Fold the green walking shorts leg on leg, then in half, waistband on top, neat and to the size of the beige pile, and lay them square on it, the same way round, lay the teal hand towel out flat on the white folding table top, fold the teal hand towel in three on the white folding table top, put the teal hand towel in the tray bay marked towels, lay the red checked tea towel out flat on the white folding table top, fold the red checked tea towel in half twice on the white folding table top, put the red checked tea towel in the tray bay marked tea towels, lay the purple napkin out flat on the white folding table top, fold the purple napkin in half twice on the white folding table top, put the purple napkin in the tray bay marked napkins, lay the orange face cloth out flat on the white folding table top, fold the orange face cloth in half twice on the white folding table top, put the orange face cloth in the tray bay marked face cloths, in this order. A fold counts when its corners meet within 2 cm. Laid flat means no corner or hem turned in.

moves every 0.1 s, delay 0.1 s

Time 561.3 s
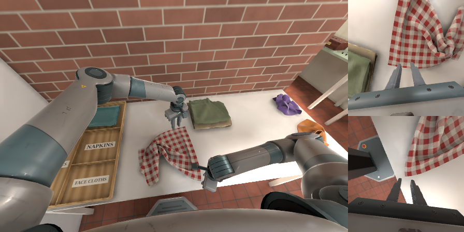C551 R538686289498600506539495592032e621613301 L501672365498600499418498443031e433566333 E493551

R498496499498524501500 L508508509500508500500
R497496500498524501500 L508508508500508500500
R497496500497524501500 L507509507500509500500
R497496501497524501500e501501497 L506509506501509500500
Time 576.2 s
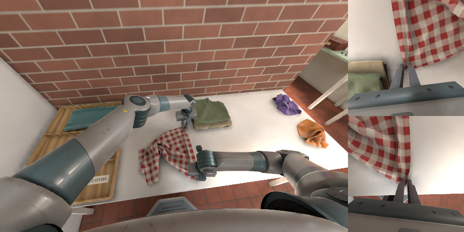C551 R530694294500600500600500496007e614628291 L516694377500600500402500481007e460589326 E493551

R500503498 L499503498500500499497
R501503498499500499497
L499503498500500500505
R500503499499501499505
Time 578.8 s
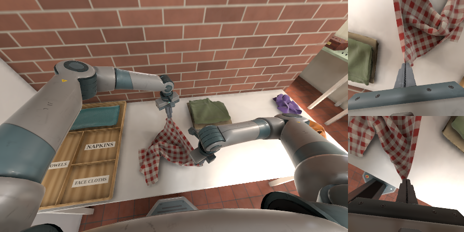C551 R531660305505600505585494553002e611604317 L488661378506600505415507448002e421560332 E493551

R501449535503480495500e493433535 L449450495503480496500
R499448535506480495500e491433531 L451449496505480496500
R496447537508480494500e487435529 L453448497507480495500
R493447540510480494500e484431526 L454448497509480494500
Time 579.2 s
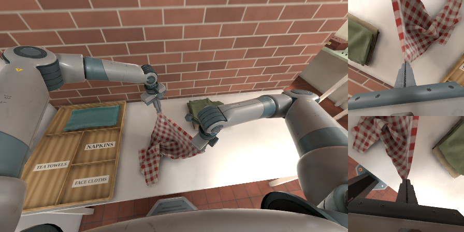C551 R532645317508599510571487569002e609584328 L473645377509599510429513431002e402549327 E493551

R490448544510481494500e484435521 L454447496510480494500
R488448548511481494500e486441516 L453447495510480494500
R487448550511481494500 L453445496510480494500
R486447552511480494500 L454445496510480494500
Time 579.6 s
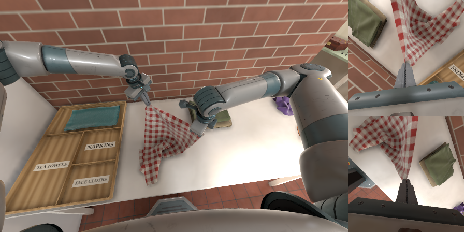C551 R529629331511597522554475580002e604564336 L459629376511597523446526420002e385538319 E493551

R485446554512480494500 L457445497511481495500
R485445554512480494500 L460446497511481495500
R484445554512480494500 L464446498511480495500
R485445553512480494500 L468445498511480495500
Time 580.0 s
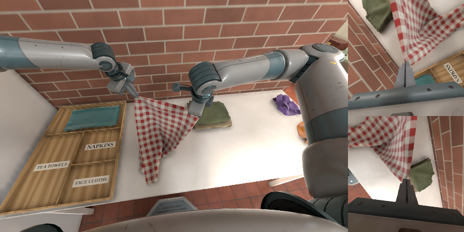C551 R525613348510593536534463586002e601550338 L445612376511592537466538414002e370530307 E493551

R485445552512481494500 L472444499511481495500
R486445551513483495500 L476443501512483495500e483480474
R486444550514486497500 L479444504513486497500
R486443549515488498500e498472496 L482445507514488498500
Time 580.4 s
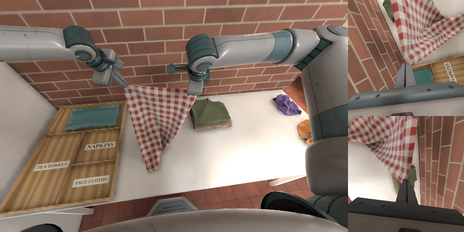C551 R519594367507586550512449585002e599538338 L435593376507586551487552415002e361522295 E493551

R486442548516490499500 L483445511515490499500
R486442548517491500500 L483444515516491500500
R485442549517492500500 L483444519516492500500e498485489
R485443550517492500500 L484443522516491500500
